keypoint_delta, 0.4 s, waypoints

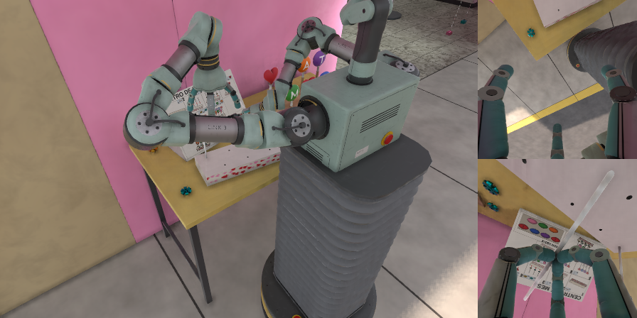R 13 815 1162, -42 76 49, -80 -5 -60, 4, tips 0 -13 132, 7 5 133, -7 5 133. L -95 519 790, 0 100 0, 84 0 54, 142, tips 0 82 147, 71 -41 147, -71 -41 147. Base. Camera 988, -3 66 75, 100 4 0

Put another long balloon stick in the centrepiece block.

R494502490469475507484483505t500503498i495497496m504497496 L500500500500501500500500500 B500500500
